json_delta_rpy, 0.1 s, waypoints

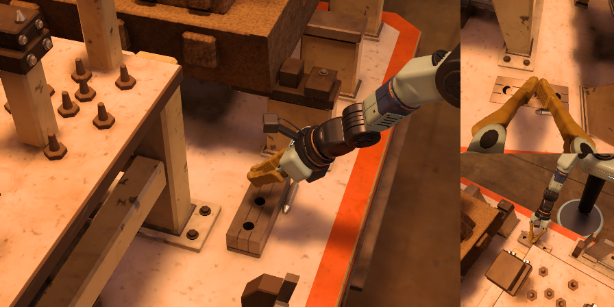R 558 -101 103, 71 -2 -70, -6 -100 -4, 0. Camera 289 702 934, 27 -68 -68, -94 -35 -3

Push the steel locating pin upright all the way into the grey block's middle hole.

{"arm": {"position": {"x": -0.4, "y": -0.4, "z": 0.2}, "rotation": {"roll": -0.2, "pitch": 0.0, "yaw": 0.2}}}
